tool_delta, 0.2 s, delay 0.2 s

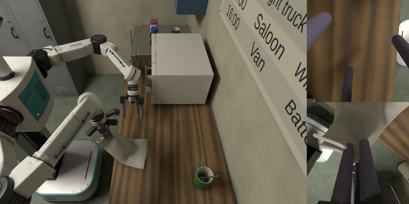R -220 823 496, 14 99 -2, 98 -14 -12, 12. L -108 913 693, 2 85 -52, -97 -12 -23, 110. Camera 1842, 0 75 66, 100 0 0

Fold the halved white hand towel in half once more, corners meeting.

R501504502504500500494 L500500500
